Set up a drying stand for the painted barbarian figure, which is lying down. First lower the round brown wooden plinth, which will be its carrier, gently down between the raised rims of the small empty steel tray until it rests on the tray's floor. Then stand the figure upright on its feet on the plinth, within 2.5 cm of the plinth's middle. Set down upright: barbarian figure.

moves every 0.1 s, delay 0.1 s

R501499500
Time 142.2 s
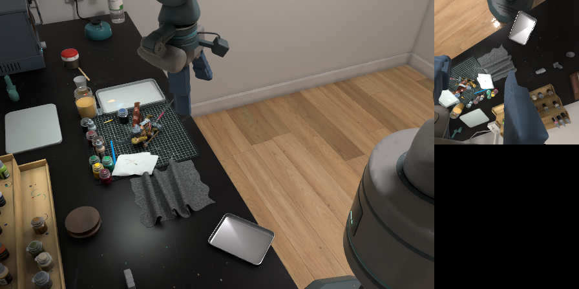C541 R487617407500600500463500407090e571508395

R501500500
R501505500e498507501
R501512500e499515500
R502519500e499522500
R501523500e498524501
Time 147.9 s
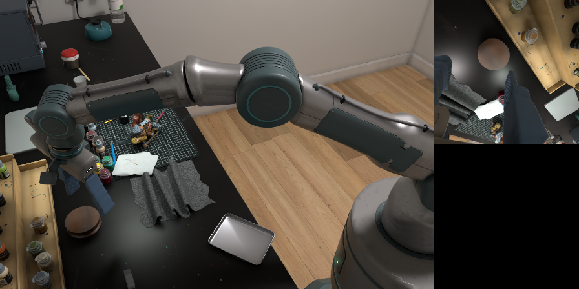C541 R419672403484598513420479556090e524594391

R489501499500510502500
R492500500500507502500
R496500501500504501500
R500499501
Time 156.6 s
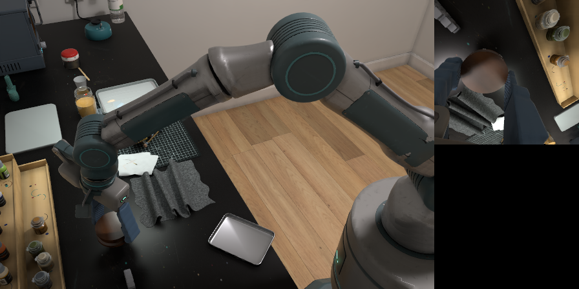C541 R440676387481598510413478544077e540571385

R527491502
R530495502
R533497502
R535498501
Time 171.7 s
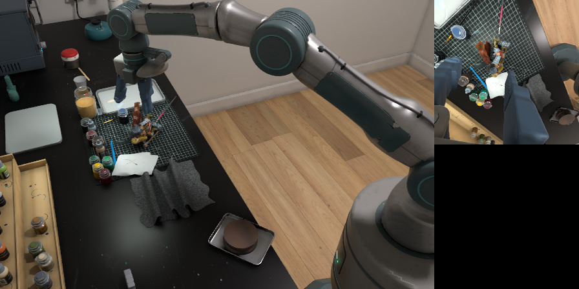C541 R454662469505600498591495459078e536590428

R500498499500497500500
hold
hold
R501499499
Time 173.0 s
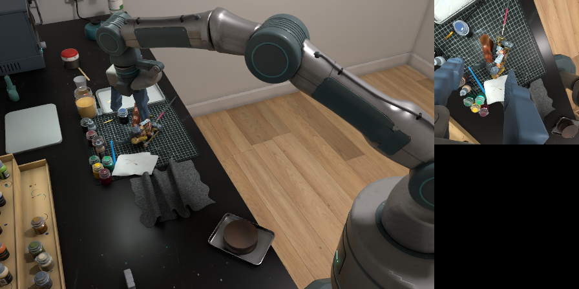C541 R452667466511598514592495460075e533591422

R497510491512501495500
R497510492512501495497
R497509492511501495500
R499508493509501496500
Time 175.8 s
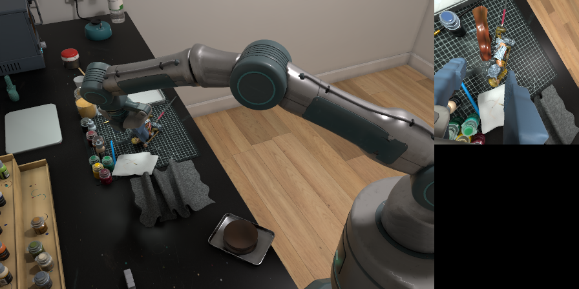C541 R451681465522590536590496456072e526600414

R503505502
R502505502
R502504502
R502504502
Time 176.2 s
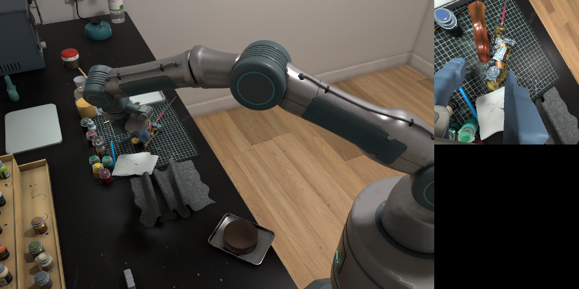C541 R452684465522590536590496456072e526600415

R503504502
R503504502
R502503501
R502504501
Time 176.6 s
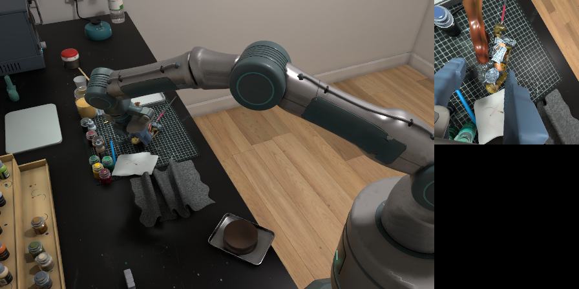C541 R452686466522590536590496456072e526601416

R502504501
R502503502
hold
hold
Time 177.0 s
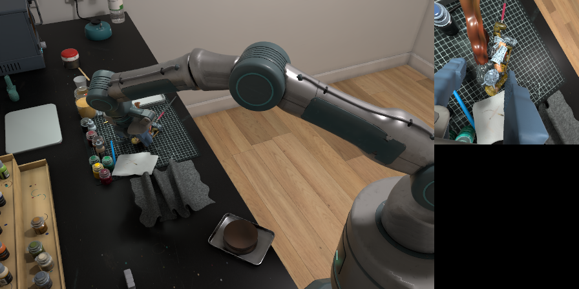C541 R453687467522590536590496456072e526601416

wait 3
R502499500
hold
R502498500
hold
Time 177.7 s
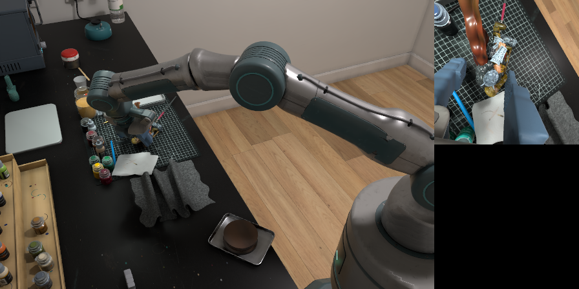C541 R453687467522590536590496456072e526601416

hold
hold
R501499500499500500491
hold
hold
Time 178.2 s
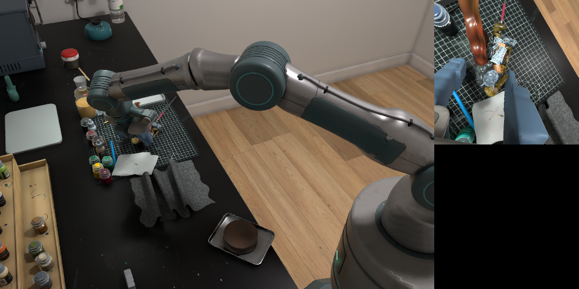C541 R453687467522591536590495456065e526601416

hold
R502499500500500501494
hold
R501498500
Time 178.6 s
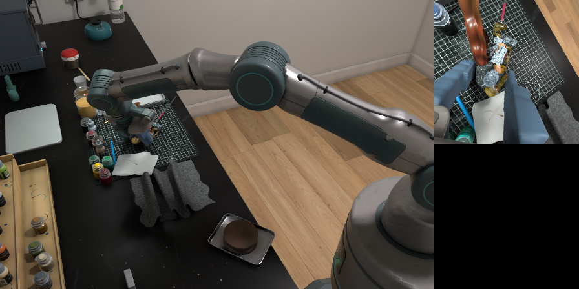C541 R453688467522591536590496456057e526601416

hold
R501499499500500500495
hold
R502498500500500500497
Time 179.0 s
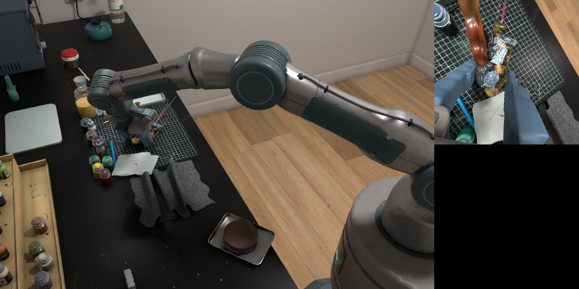C541 R453687467522591536590496456052e526601416

R501498500
R501498500500500500493
hold
hold
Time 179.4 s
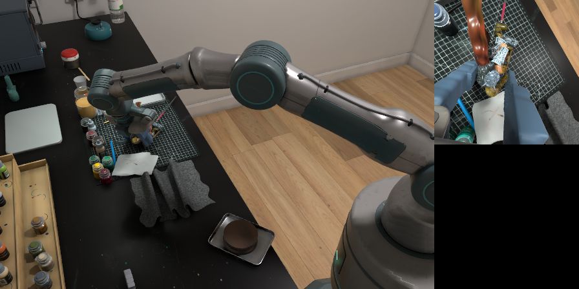C541 R453687467522591535590495456051e526601416

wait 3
R501497500501500500490
R501496500
R501494500
R501491500
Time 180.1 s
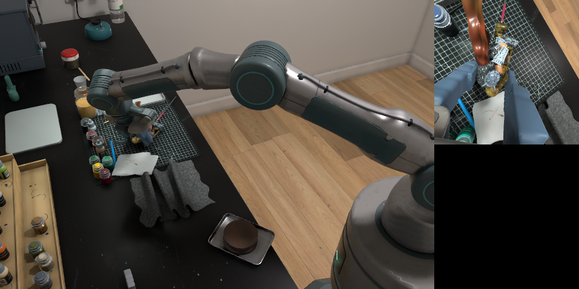C541 R453687467522591536590496456051e526601416

R501489500
R501487500
R501488500
R501489500
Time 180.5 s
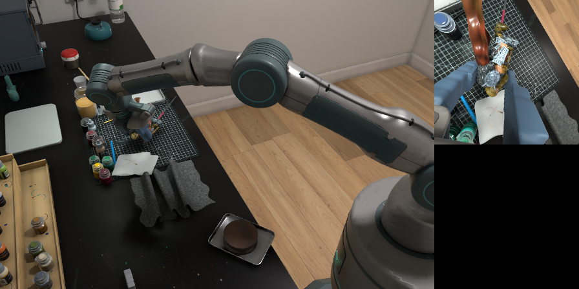C541 R453682467522591536590496456051e527599416

R501493500
hold
hold
hold
R502494499
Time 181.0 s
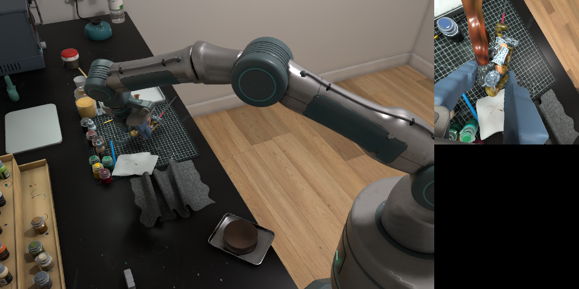C541 R453681467522591536590496456051e527599416

R502489499
R502483499
R503481498
R506480495498500501500
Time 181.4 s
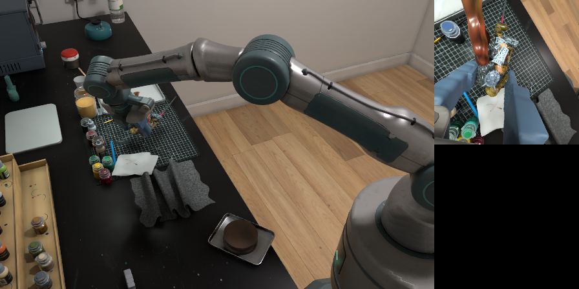C541 R453677467522591536590496457051e528596415

R510481491495500501500
R513483487493500502500
R515486483492499502500
R515488481491499503500
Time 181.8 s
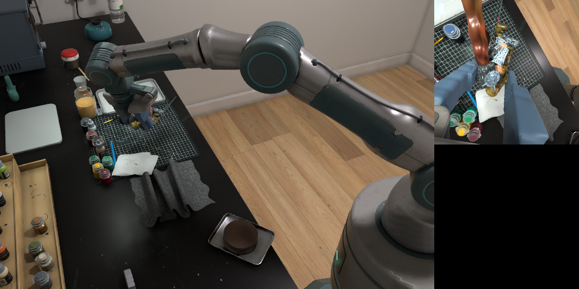C541 R457670463520593530590495457051e533586415

R516488481490498503500
R517489480489498503500
R518491478489498503500
R519493476488499504500
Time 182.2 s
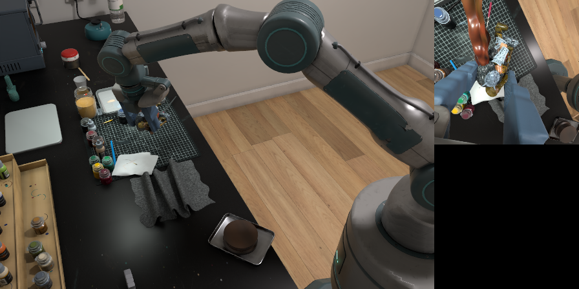C541 R463666455515597518592493461051e540575414

R520494474487498504500
R520495474487498504500
R519495474487498504500
R520495475487498504500
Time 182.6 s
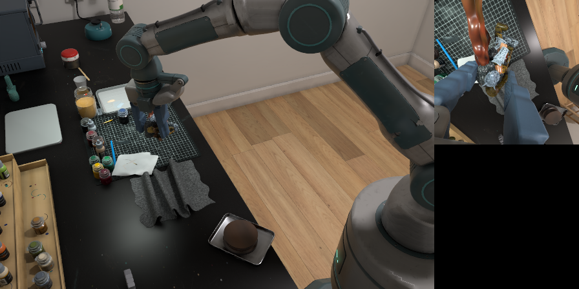C541 R470665445510600502593492465051e549566413

R521494475487498504500
R520494475487498504500
R519494475487498504500
R520494475487498504500
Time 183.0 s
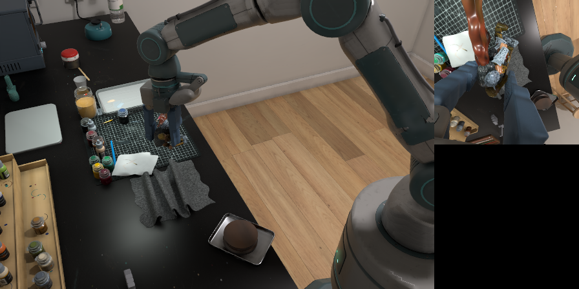C541 R478663435504599484595491469051e557560412

R521493475487498504500
R521493476487497504500
R520493475487497504500
R520494475486498504500
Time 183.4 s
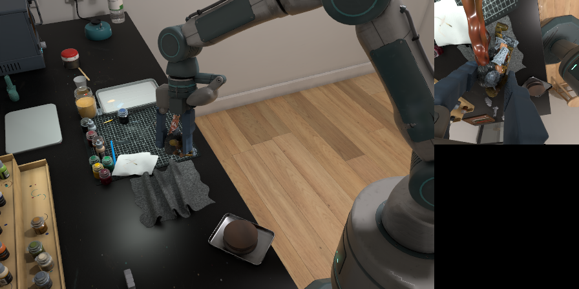C541 R486661425499595467596492474051e564554412

R520494474487498504500
R520494475487498504500
R520493474487497504500
R521493475487497504500
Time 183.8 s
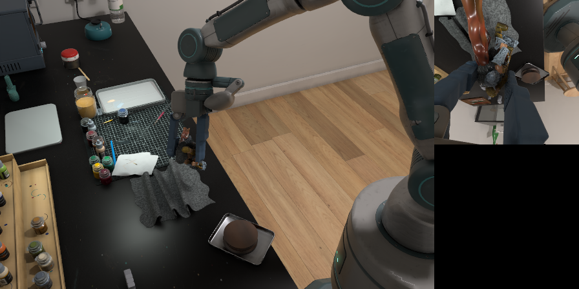C541 R493659415495587451597493478051e569551411

R521493475487498504500
R521493475487498504500
R520493475487498504500
R520493475487497504500
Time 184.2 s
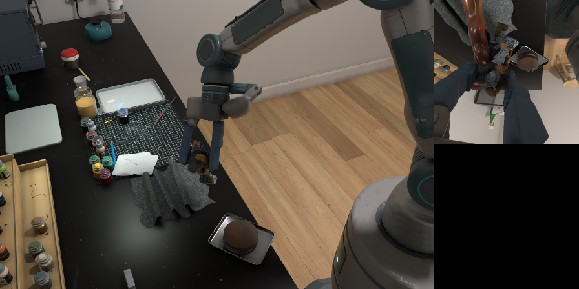C541 R502657405492577436598495482051e573549411

R520493475487497504500
R521494475487497503500
R521494476487498503500
R520495477488498504500
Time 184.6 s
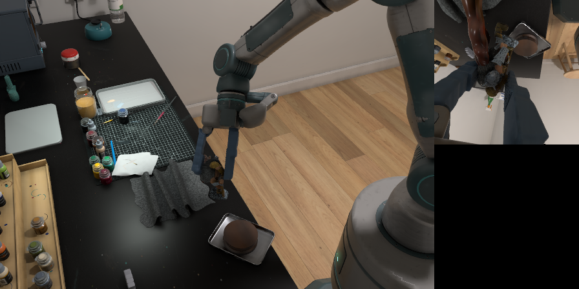C541 R509655395491564423599498486051e575548411

R519497478489498504500
R518499479490498503500
R518501480490498503500
R517502481490498503500
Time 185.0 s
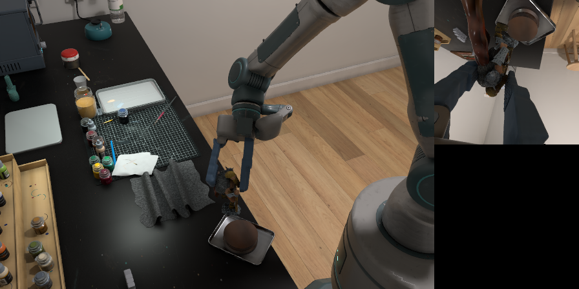C541 R517654387490551415599501489051e575548412

R516504482491498503500
R512510486
R509515491498499501500
R505514495
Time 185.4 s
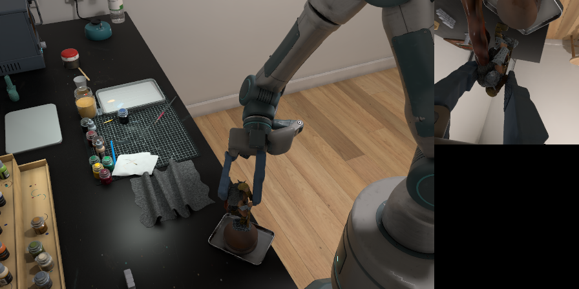C541 R522657380490542410600503491051e572550414

R503510497
R502504498
hold
hold
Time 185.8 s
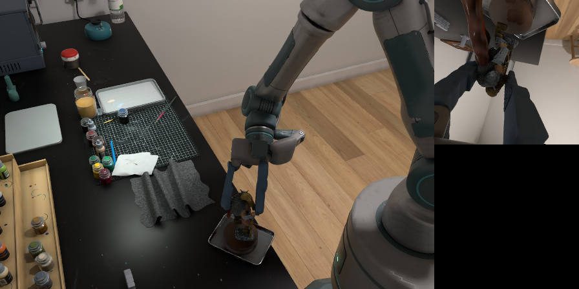C541 R523661379491542410600503491051e570552415

hold
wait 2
R500500499
hold
hold
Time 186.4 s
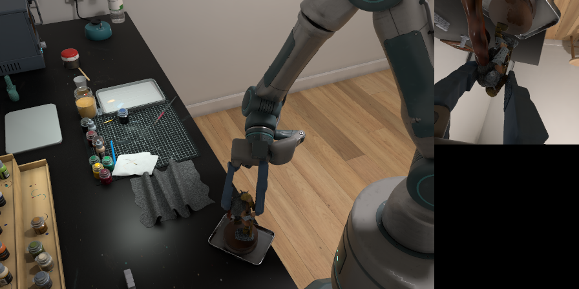C541 R523661379491542410600503491051e570552415

hold
R501499500
R501500501
R500502501
R500503501
R500504500
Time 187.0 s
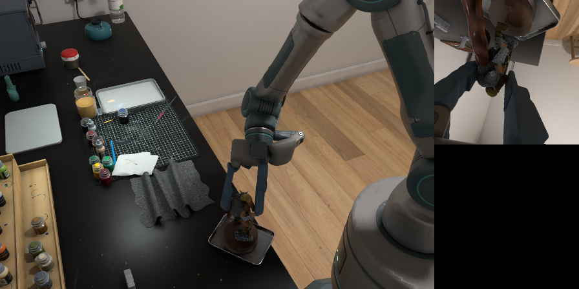C541 R523662380491542410600503491051e569553415

R500503500
R500503500
R500503500
R501503500
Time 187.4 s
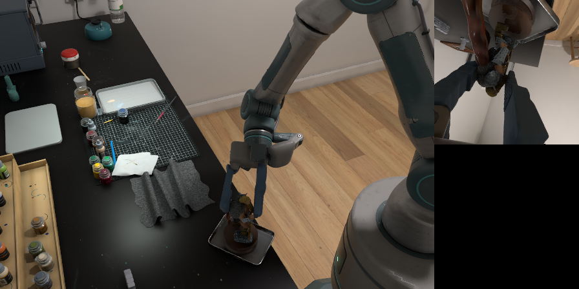C541 R522664380491542410600503491051e567554416

R501502500
R501501500
R501501500
R501501500
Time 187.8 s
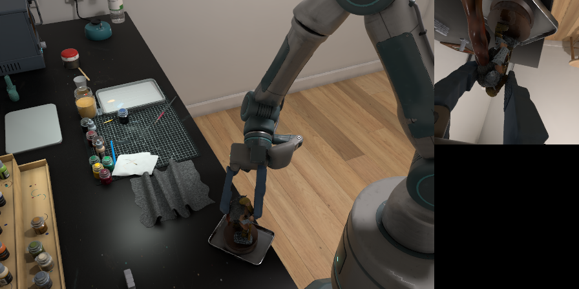C541 R522665380491542410600503491051e567554417

R501501500
hold
R501500500
hold
R500500500
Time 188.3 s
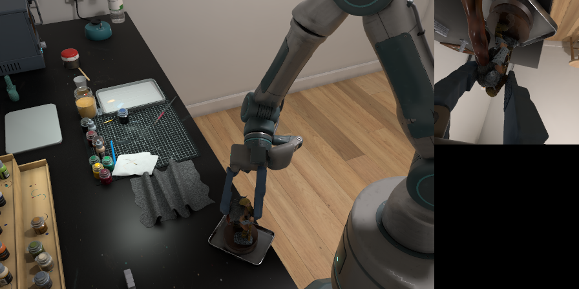C541 R522666380491542410600503491051e566555417

R500500499
R501500499
R501500499
R501500500
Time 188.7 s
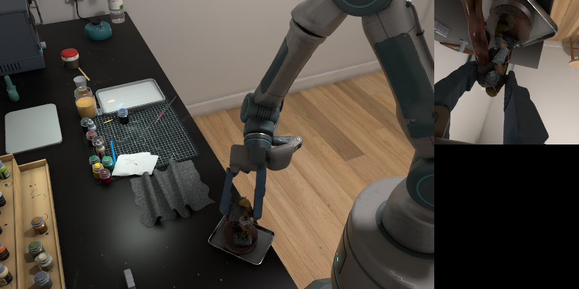C541 R522666380490542410600503491051e566555417

R501499500
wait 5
R500499499500500500505
hold
R500499500500500500509
R501499500
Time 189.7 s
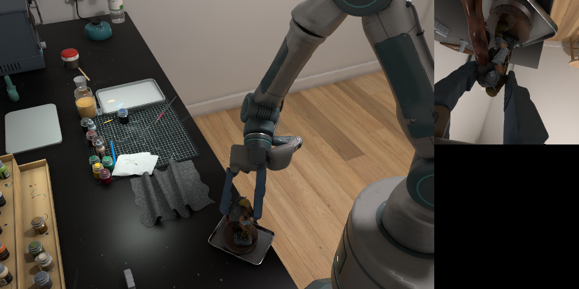C541 R522666380491542410600503491051e566555417

R501499500500500500515
hold
R501499499500500500488
hold
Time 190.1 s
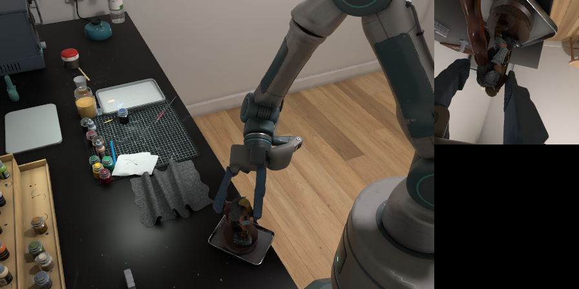C541 R522666380491542410600503491066e566555417

hold
hold
R501499500
hold
hold
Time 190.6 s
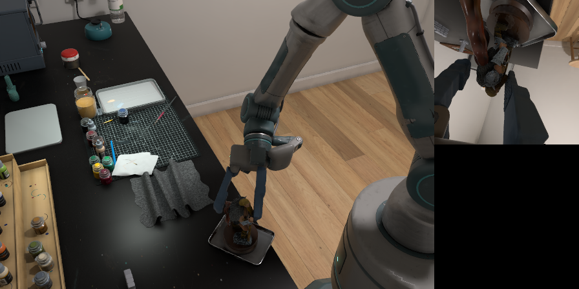C541 R522666380491542410600503491053e566555417

hold
R501499499500500500504
hold
R502499500500500500507
R502499500
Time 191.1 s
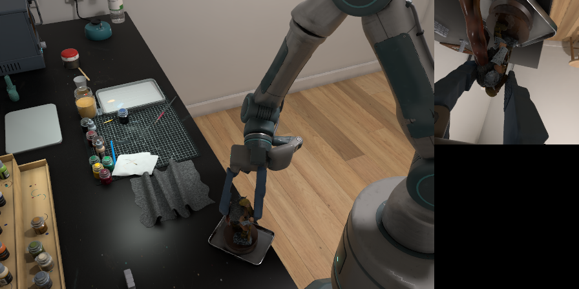C541 R523666380491542410600503491060e566555417

R503499500
R502499499
hold
hold
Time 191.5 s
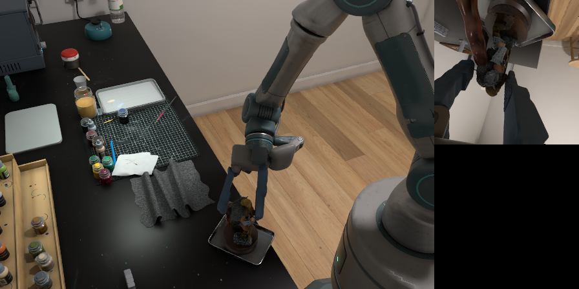C541 R523666380491542410600503491060e566555417

R501499500500500500504
R502499500500500500508
hold
R502499499
R502499499
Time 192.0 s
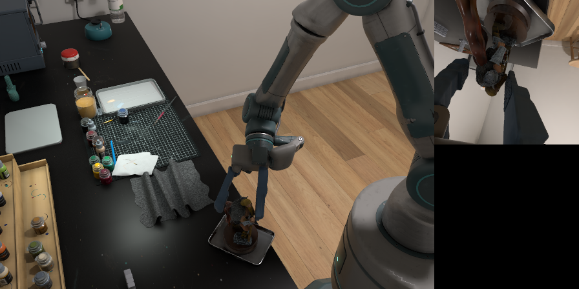C541 R523666380491541409600503491068e566555417

R503499499
R502499499
R501499499500500500503
hold
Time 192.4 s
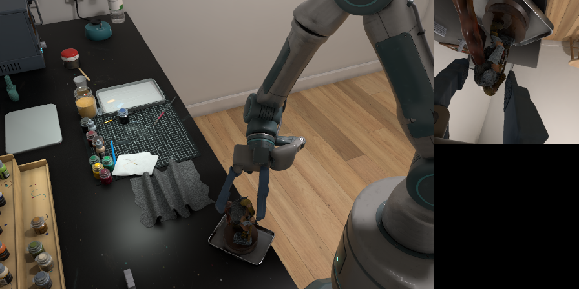C541 R524666380491541409600503491068e566555417

hold
hold
hold
hold
R501497502
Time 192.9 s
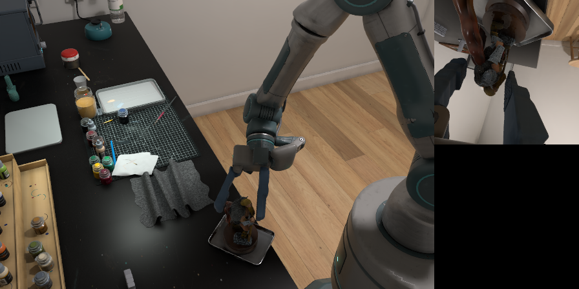C541 R524666380491541409600503491071e566555417

R502495504500500500507
R502492507
R503491508500500500514
R503488511
